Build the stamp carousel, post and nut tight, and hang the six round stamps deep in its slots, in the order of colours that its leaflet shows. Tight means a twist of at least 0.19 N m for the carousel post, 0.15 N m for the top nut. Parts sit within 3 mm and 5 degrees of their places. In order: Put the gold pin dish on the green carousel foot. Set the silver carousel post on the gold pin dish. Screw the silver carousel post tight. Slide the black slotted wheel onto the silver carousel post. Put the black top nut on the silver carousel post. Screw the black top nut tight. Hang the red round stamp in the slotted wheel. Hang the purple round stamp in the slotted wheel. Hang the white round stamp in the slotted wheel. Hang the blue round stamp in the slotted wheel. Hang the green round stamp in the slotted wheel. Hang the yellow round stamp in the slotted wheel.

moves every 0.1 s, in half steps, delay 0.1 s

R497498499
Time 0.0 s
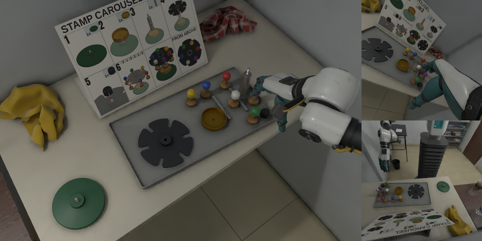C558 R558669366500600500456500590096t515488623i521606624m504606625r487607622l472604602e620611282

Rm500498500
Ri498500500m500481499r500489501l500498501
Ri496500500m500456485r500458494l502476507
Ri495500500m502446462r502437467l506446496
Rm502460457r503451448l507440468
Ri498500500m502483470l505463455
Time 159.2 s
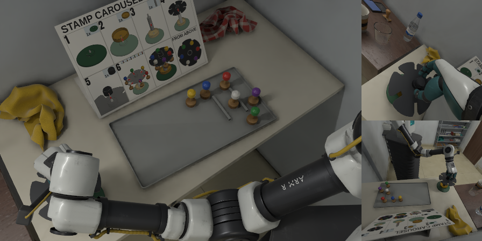C558 R436678323500600501424500565041t514519624i524574625m507575625r490541566l479539559e527660296

Rt500511500i500488500m500488500
R501498497500502500500t500502500i499499500m500499500
Rt501510497i499496498m499496497r500500498l500500498
R503498498500504500500t502522492i498491496m499491495r500500497
R503498498500510500500t503528489i498487495m499487494r500500497l501500497
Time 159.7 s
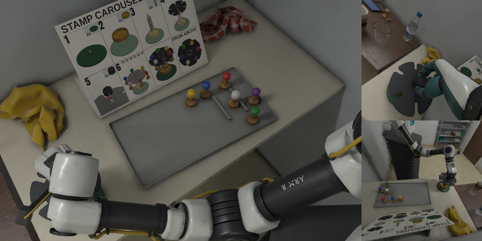C558 R436678322500600500425500566022t515528624i524565625m506566625r490541565l478539558e527660296

R503500498500524500500t502518494i499491498m500491497r500500497
R502502499500554500500t501517495i499490498m500490497r500500497l501501498
R504504499500576500500t502519494i498490497m500489496r500500497l501501498
R504504499500558500500t505522492i498489496m499487495r500500497l500500498
R507504500502526499500t509525491i498489496m499484494l500500498
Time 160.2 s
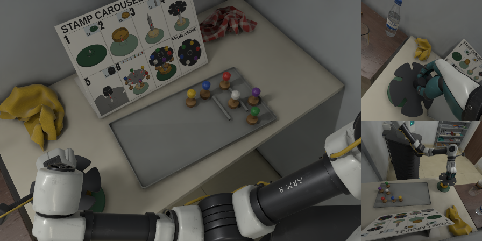C558 R435679322499600500455500589020t509530623i524563624m507568625r490541560l479540555e523657293

Rt512526490m498483494r500501497l500500498
Rt513527490l500501498
R508502502499502498500i497490497m498483493
hold
Rt513526490r499501499l500501499
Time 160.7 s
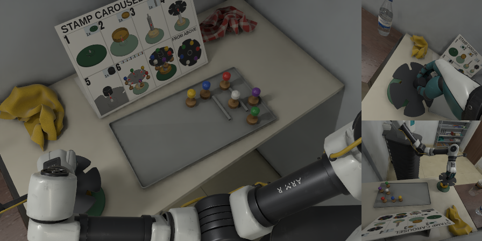C558 R435679322499600500459499591019t510531623i525562624m506567625r490541557l479541552e522655292

R507504500499518498500
R507504500499546498500
R507504500502552499500
R507502500502534499500t515526490i496488496r500501499
hold
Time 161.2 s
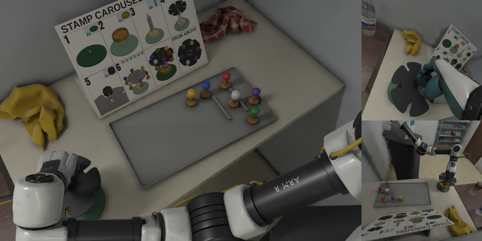C558 R435679322499600501482499598018t508532622i525562624m506567625r490542556l478542551e518652291

Rt519526490m500483493
hold
Rt520526489
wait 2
Rt512520493i497490497m499487495
Rt505507499i499497499m500495499
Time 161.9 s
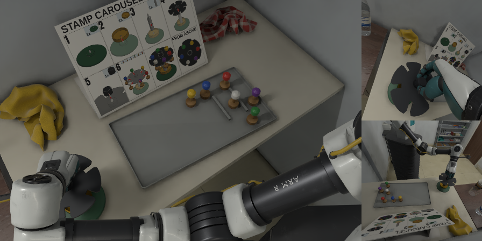C558 R435679322499600501484499599019t509532623i526562625m506568625r490543556l478542551e517651291

Rt500499500i500501500m500501500
Rt500497500i500503500m500503500
Rt500495500i500505500m500504500
R506502498t503484501i500515500m500513500r500498504l501498502
Rt504486501i499515500m500510500r500499503l501497503
Rt505491501i497511500m500504500r500498507l500499504
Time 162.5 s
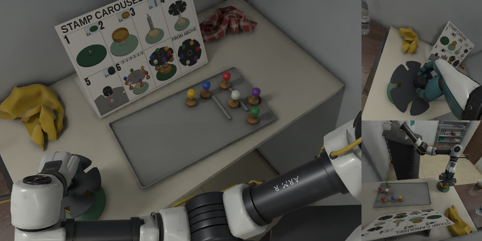C558 R436679322500600501485499599033t510524623i527570625m506575625r490542556l478541551e518651291

Ri497502501r500499504l500499503
Ri498498500
Rr500500502l500500502
Ri500499500r500500502l501500502
R502496499r500500502
Rr500500502l501500502
R502494499r500500502l500500502
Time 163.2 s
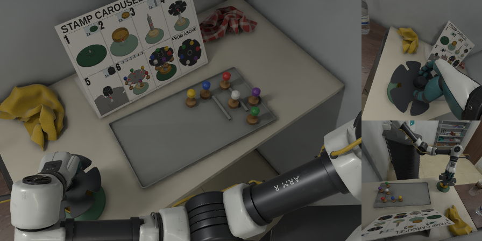C558 R436680322500600500485500599049t514515624i523579625m506579625r490540564l479539558e517651291

R503482498
R504466495
R504450495
R503442498
R502448499
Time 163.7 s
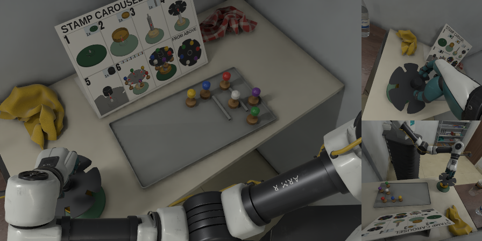C558 R436673322500600501485499599049t514515624i524579626m506579625r490540566l479539559e516650291

R502462499
R503478498
hold
hold
hold
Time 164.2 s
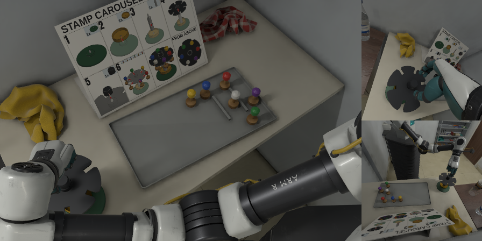C558 R436666322500600500485500599049t514515624i524579626m506579625r490540566l479539559e514647291

B501501498
B503505491
B506511480
B510517470
B514522461
B517527452
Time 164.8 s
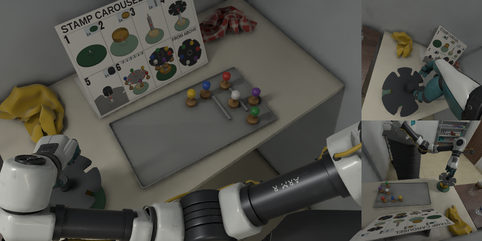C558 R437667326500600500490500599049t514515624i524579625m506579625r490540566l479539559e513647290

R499498498 B520531443
B522534436
B525538430
B526540427
B528541424
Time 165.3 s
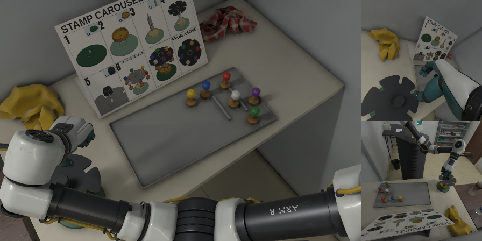C558 R444666339500600500513500599049t514515624i524579626m506579625r490540566l479539559e510647287

B529542422
B529542420
B528541422
B527540426
B525539429
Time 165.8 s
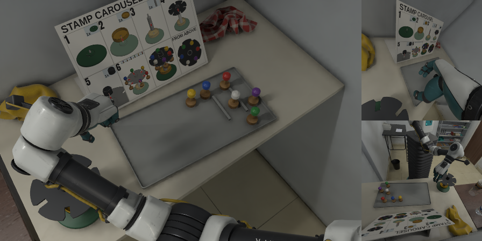C558 R456667353500600500542500591049t514515624i524579626m506579625r490540566l479539559e504647284

B523536434
B521531442
B518528448
B514523457
B511518467
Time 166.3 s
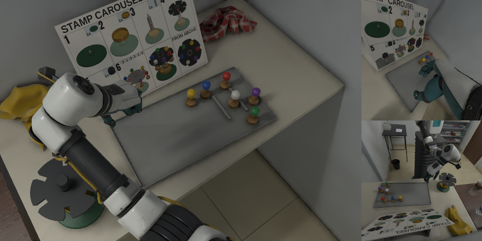C558 R469667362500600500562499578049t514515624i524579626m506579625r490540566l479539559e500647283

B508513477
B504507488
hold
hold
hold
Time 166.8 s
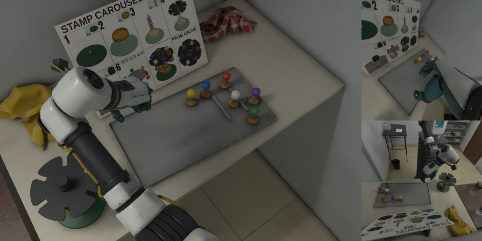C558 R473666364500600500568499573049t514515624i524579626m506579625r490540566l479539559e498648283

hold
hold
R517502508503498505500
R542510522507496510500
R568520541510492515500
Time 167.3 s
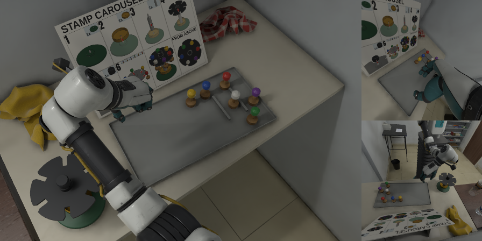C558 R474667365499600501568500574049t514515624i524579626m506579625r490540566l479539559e499648283

R582524551512490518500
R588526552515490522500
R587526550515490522500
R585530551515490522500
R584532552515490522500
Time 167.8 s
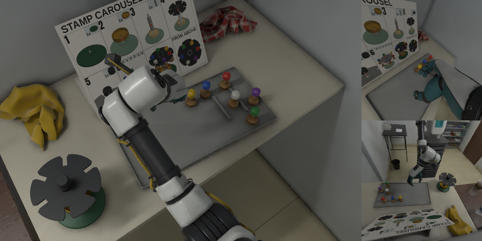C558 R493674378483598510562502579049t514515624i524579626m506579625r490540566l479539559e520659287

R586534556516490523500
R588532559516490523500
R589530556515492522500
R587530554515492522500
R586532553515490522500
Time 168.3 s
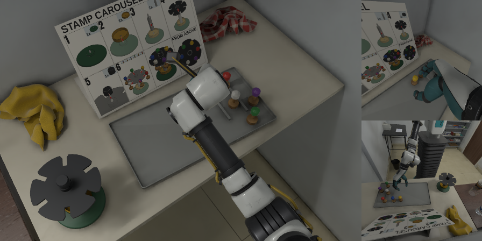C558 R512682391465592519554504584049t514515624i524579626m506579625r490540566l479539559e552661291

R587536554516490520500
R589534553516490523500
R590530550515490522500
R590524550515492522500
R584522549515492519500
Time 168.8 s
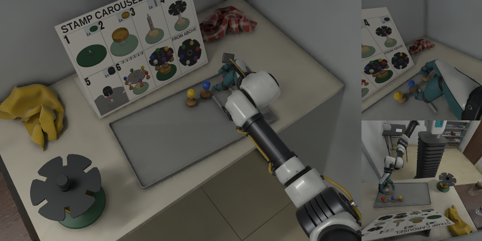C558 R535691407445579525545503589049t514515624i524579626m506579625r490540566l479539559e574654294

R568518541513494515500
R548514528509498510500
R523508513
R508500504501500502500
R502496499
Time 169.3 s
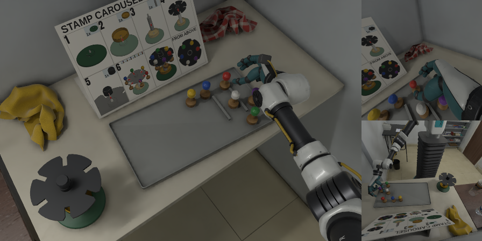C558 R550696416435570529541500591049t514515624i524579626m506579625r490540566l479539559e576648299

hold
hold
hold
Rt500497501i499504501m500495498
R498496497t500489501i497513501m499479487
Rt500480500i495520500m499468468
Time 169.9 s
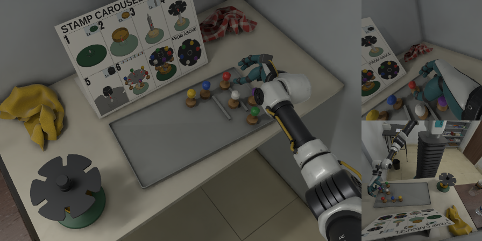C558 R550696417434570529541500591050t514513625i523581626m506575624r490540566l479539559e576648300

Rt501479498i495518498m500474459
Rt501484498i495514497m501487469
Rm501497486
Rt500496499m501498493
Ri499500500m500500495
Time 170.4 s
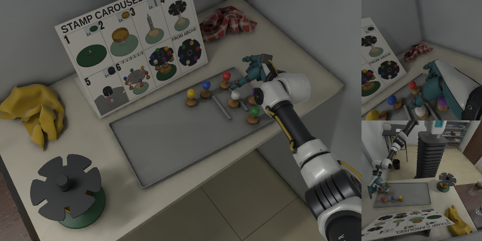C558 R550696417434570529541500591071t515488623i516606624m506544579r490540566l479539559e576648300

R496498498t500510501i499494502m500500496
R487508502t500517502i500488502
R476518507t500515501i500488501
R466524511t500511500i500489500
R465526512t500511500i500490500
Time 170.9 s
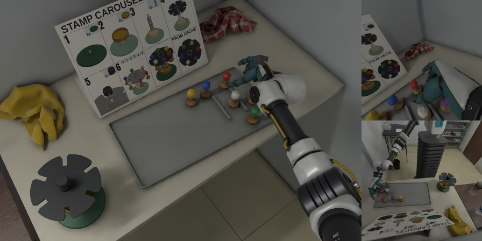C558 R548698418434569529541500591051t515503625i515594626m506543575r490540566l479539559e572648301

R472520509t500506500i500488500
R482512505t500505500i500489500
Rt500503500i500496500
R496498498i500497500
Rt500503500
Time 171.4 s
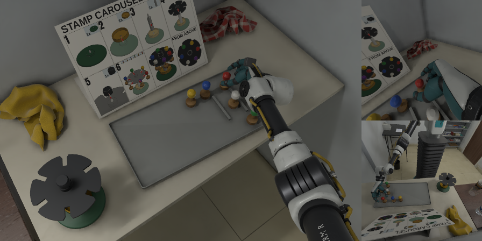C558 R543704421434570529540500591033t515513625i515579626m506543575r490540566l479539559e562646306

Rt500501500i500497500
Rt500509499i500490499m500500498r500500498l500500499
Rt500501500i499500500m500500499r500500501l501500500
Ri500503500r500500501
Rm500500501r500500501l500500501
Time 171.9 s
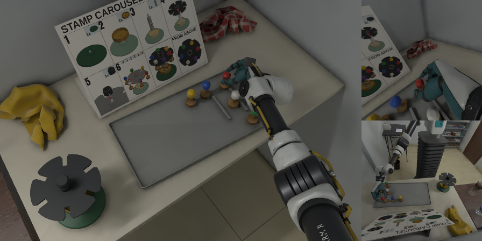C558 R542704421434570529541500591025t515518624i515574625m506543573r490540566l479539559e561646307

hold
R500492493
hold
hold
hold
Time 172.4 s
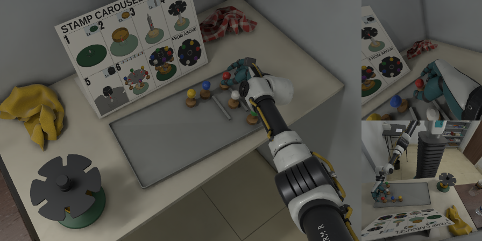C558 R543703421434570529541500591029t515516625i515577626m506543574r490540566l478539560e561646306

R497494492t500508500i500494500
R499494491t500514500i500488500
R499494491t500513500i500488500
R498492494i500491500
Rt500505499i500494499m500500499r500500499l501500499
Rt501511496i501489496m500500497r500500497l501500497
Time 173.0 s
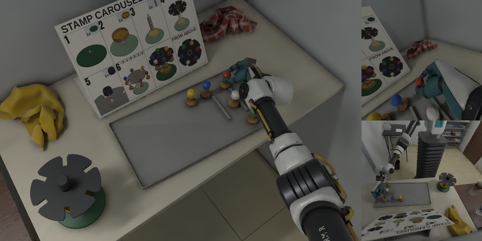C558 R542703420434570529541500591011t515528625i515566626m506543574r490540566l478539560e562647305

Rt502517494i503483494
R498492494m500500497r500500497l501500497
R498484494t501517495m500500497r500500497l501500497
R501474494m500500497r500500497
R499466496m500500497r500500497l500500498
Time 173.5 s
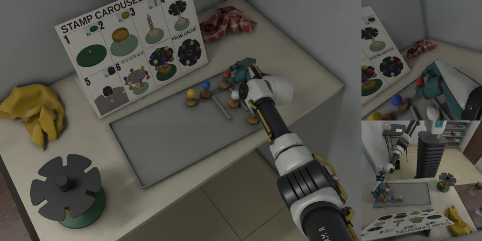C558 R542703420434570529541500591009t515530624i516564625m506543571r490540563l479539556e563648305

R499466496t502516495m500500497r500500497l500500498
R499474496
R499484496m500500497r500501498l500501498
hold
hold
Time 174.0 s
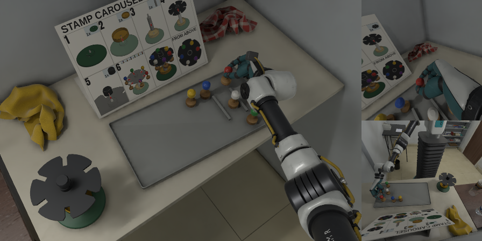C558 R543697420434570529541500591009t515530624i516564625m506543566r490540558l479539553e566648303

Rt503516495m500501498r499501499l500501499
hold
R493486486500498500500
R483472468500492500500m500501500r500501499l500501500
R473456446502486499500
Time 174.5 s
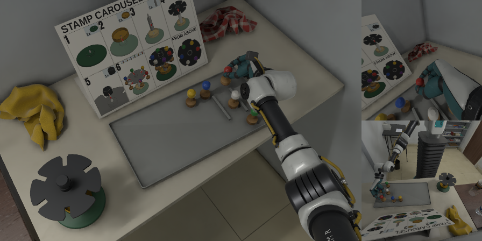C558 R542697420434570529540500592010t515530624i516564625m506544563r490541557l478541551e567649303

R462442426502482499500
R451438413500478500500
R442440411499476503500
R431450416499474503500
R415460420498474501500
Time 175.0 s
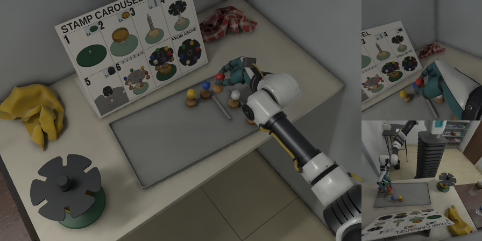C558 R532684402431570519526499596010t516530624i516564625m506545563r490542556l478542551e586650292

R405472427500472500500
R400486430500472500500
R400496435500472500500
R404496440498472501500
R405496441498472501500
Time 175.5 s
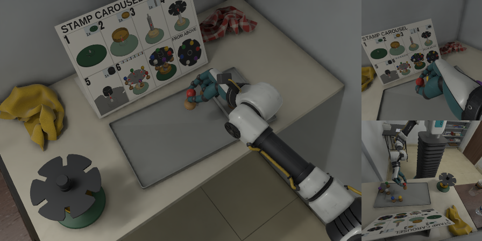C558 R509679383429570503504499600010t516530624i516564625m506545563r490542556l478542551e584654287

R406496440500472500500
R405498438500472500500
R405498441500474500500
R401498443500474500500
R399496443500474500500
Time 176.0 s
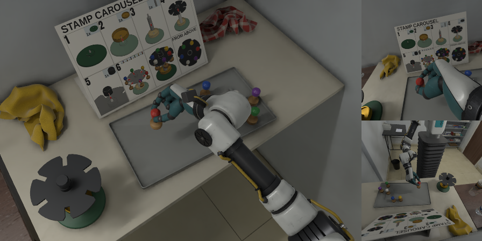C558 R486679368430570486480500598010t516530624i516564625m506545563r490542556l478542551e567664284

R395496445500472500500
R389498450500472500500
R387498458500474500500
R383498466500476500500
R384498472500476500500
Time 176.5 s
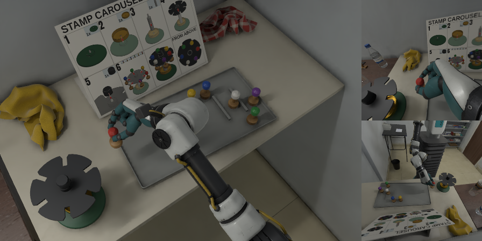C558 R459680355435570470458500591010t516530624i516564625m506545563r490542556l478542551e541668280

R387500475500478500500
R403500478500482500500
R429496485500486500500
R457494490502492499500
R477494494502496499500
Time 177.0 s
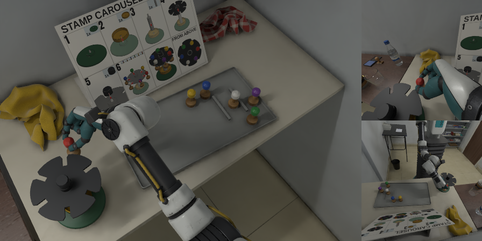C558 R434680349441569458443500582010t516530624i516564625m506545563r490542556l478542551e518661282

hold
hold
hold
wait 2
R499498498
R500498500
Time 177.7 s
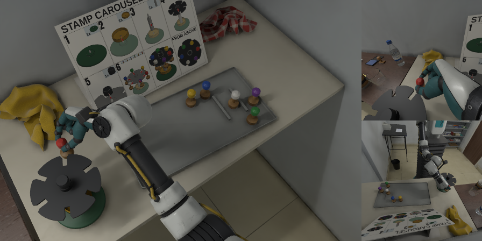C558 R431680349442570458441500581010t516530624i516564625m506545563r490542556l478542551e515660282

hold
hold
hold
R504494481
R508492466
R510496457
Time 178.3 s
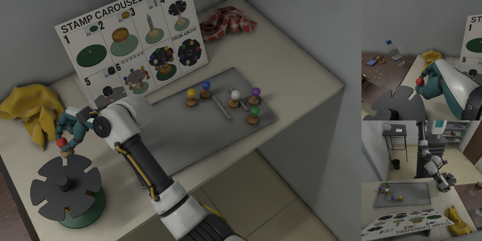C558 R431680349442570458441500581010t516530624i516564625m506545563r490542556l478542551e516660282

R509500456
R508502461
R505502468
R503506479
R501508487
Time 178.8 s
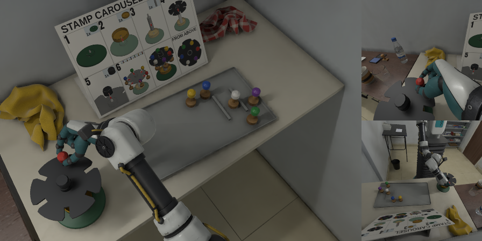C558 R433681339442570458441500581010t516530624i516564625m506545563r490542556l478542551e517665273

R500506493
hold
hold
R501496497
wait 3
R499496496
R500496493
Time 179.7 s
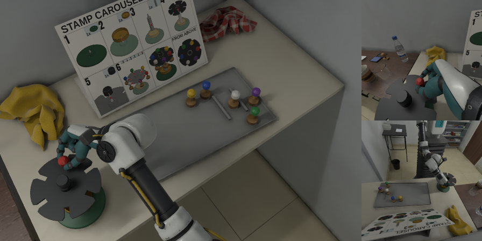C558 R433682338442570458441500581010t516530624i516564625m506545563r490542556l478542551e518666272

Rt503516495r500501499
hold
hold
R499496496
R500496493
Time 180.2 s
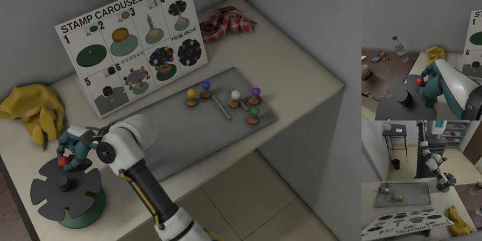C558 R434682337442570458441500581010t516530624i516565625m506545563r490543556l478542551e518666271

hold
R500496493
R498496494
hold
hold
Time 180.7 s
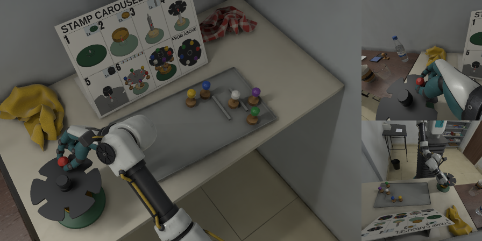C558 R433682337442570458441500581010t516531624i516565625m506545563r490543556l478542551e518666271

hold
Rt502508498i501491498
Rt500499500i500499500
Rt500498500i500502500
Rt500496500i500504500
Rt500489500i500510500m500499503r500499502l500499501
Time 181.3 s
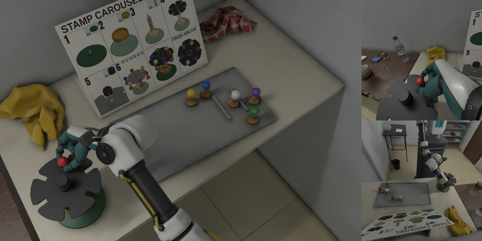C558 R433682337442570458441500581012t515529624i516567626m506545563r490543556l478542551e518666271

Rt500488501i500511500m500498507r500497503l500500503
Ri500506500m500498507r500498506l500499503
Rt500496500i499502500m500500506r500499504l501498506
R501496497m500500504
Rm500500503r500500502
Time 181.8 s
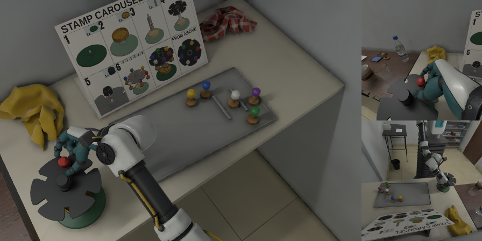C558 R433682337442570458441500581028t515517625i516577626m506543570r490540561l478541554e518666271

Rm500500502r500500502l500500502
Rr500500502
R507486503r500500502
R514466510r500500502
R532452522501502502500r500500502
R555454531501506502500
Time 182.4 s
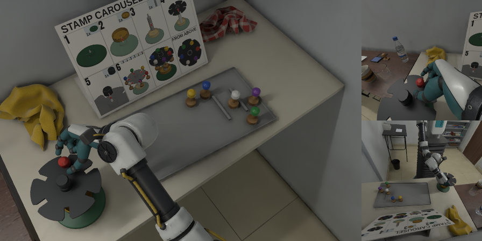C558 R434681337442570458441500581029t515517624i515578626m506543574r490540565l478539559e518666272

R576468538498510501500
R594484543498514501500
R603498546499516503500
R605502548499516503500
R604500550498516504500
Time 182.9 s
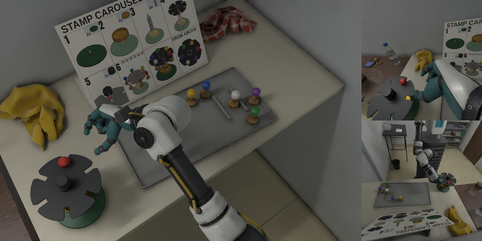C558 R454674348437569464449500586029t515517624i515578626m506543574r490540566l478539559e537668280

R605494552498516504500
R607492551499516503500
R607490548499516503500
R607494548499518503500
R607500551499518503500
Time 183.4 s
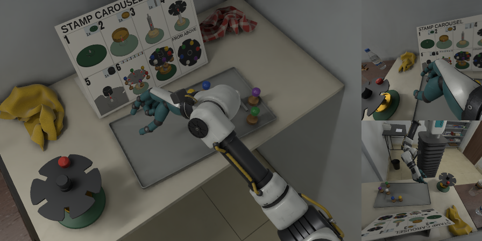C558 R478673360432567471460499592029t515517624i515578626m506543574r490540566l478539559e568661287

R606506549499518503500
R605508545499518503500
R603508542499518503500
R601506543499520503500
R598510542499520503500
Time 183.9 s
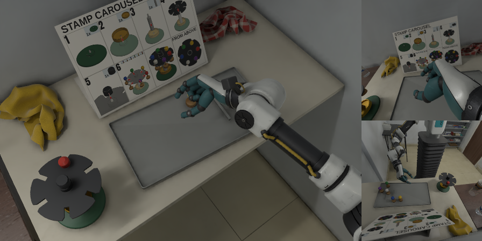C558 R507675374426565482476499597029t515517624i515578626m506543574r490540566l478539559e593644291

R597516540499520503500
R601522538499520503500
R604526536499522503500
R604530536499522503500
R600536537499522503500
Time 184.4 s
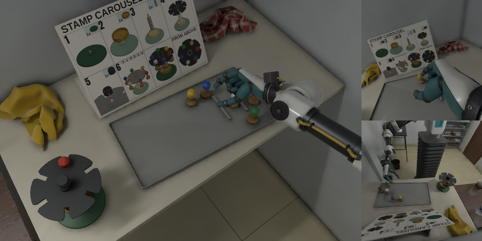C558 R533680386422562496494500600029t515517624i515578626m506543574r490540566l478539559e605628292

R601542538501522502500
R600540537501522502500
R600538537499522503500
R595534537501522504500
R582530532499518503500
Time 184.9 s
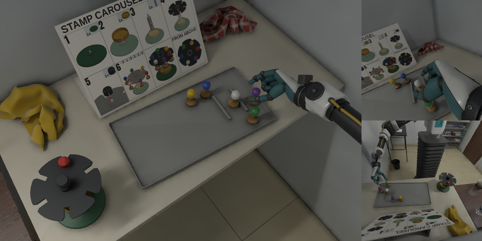C558 R559690396421560511513499599029t515516624i515578626m506543574r490540566l478539559e604628294

R559522523501514502500
R536514514500508500500
R516508506500504500500
hold
hold
